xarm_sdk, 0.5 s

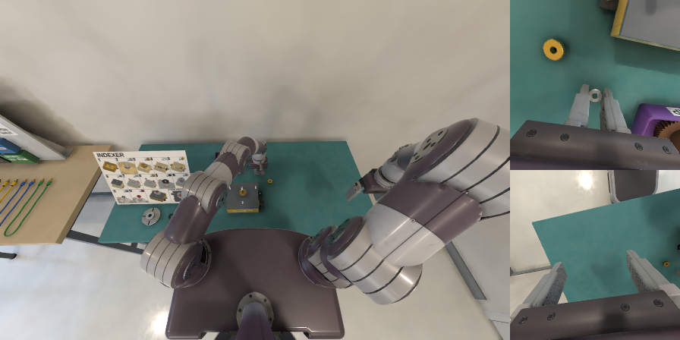R 267 -393 305, 0 0 -100, 0 100 0, 94. L 541 -21 34, 0 0 -100, -3 100 0, 21. Base. Head 0 57. Camera 13 -2 873, 54 0 -84, 0 -100 0
right.set_servo_cartesian([266.7, -393.0, 304.7, 179.8, 0.2, -180.0])
right.set_gripper_position(850)
left.set_servo_cartesian([540.6, -21.1, 34.2, -179.9, 0.0, -178.5])
left.set_gripper_position(188)
base.move(0.0, 0.0, 0.0)
head.move(-0.1, 57.0)

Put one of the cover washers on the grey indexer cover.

right.set_servo_cartesian([266.5, -393.0, 304.8, 179.8, 0.2, -180.0])
left.set_servo_cartesian([479.6, -13.6, 103.8, -180.0, -0.3, -178.5])
left.set_gripper_position(141)
base.move(0.1, -0.2, 0.0)
